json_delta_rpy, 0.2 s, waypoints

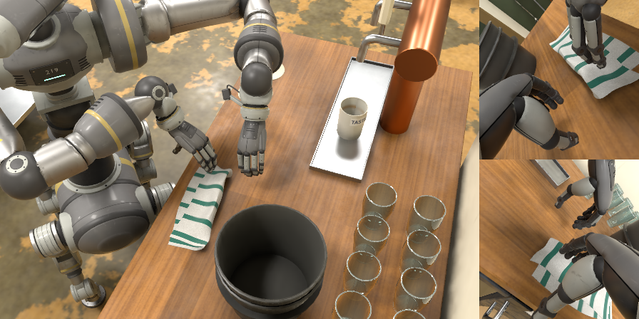R 433 246 953, -1 -9 -100, 70 71 -7, 81, tips 13 -10 103, 18 89 104, 4 90 106, -11 90 103, -24 88 86. L 502 362 953, 3 14 -99, -77 64 7, 45, tips 12 -11 105, 17 -68 106, 4 -68 105, -11 -68 102, -23 -70 92. Camera 1209 34 1869, -60 25 -76, 41 91 -1

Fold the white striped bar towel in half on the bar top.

{"right": {"position": {"x": 4.5, "y": 5.9, "z": -13.0}, "rotation": {"roll": 1.5, "pitch": 1.0, "yaw": 0.0}, "thumb": {"thumb_x": 0.1, "thumb_y": -0.1, "thumb_z": 0.0}, "index": {"index_x": 0.0, "index_y": 0.1, "index_z": 0.0}, "middle": {"middle_x": 0.1, "middle_y": -0.1, "middle_z": 0.1}, "ring": {"ring_x": 0.1, "ring_y": -0.8, "ring_z": 0.0}, "little": {"little_x": 0.1, "little_y": -0.7, "little_z": 0.6}}, "left": {"position": {"x": 0.2, "y": -0.4, "z": -0.2}, "rotation": {"roll": 0.1, "pitch": 0.0, "yaw": 0.0}, "thumb": {"thumb_x": -0.1, "thumb_y": -0.2, "thumb_z": 0.0}, "index": {"index_x": 0.0, "index_y": 0.1, "index_z": 0.0}, "middle": {"middle_x": 0.5, "middle_y": -0.3, "middle_z": 0.0}, "ring": {"ring_x": -0.1, "ring_y": -0.6, "ring_z": 0.0}, "little": {"little_x": -0.1, "little_y": 0.0, "little_z": 0.0}}}
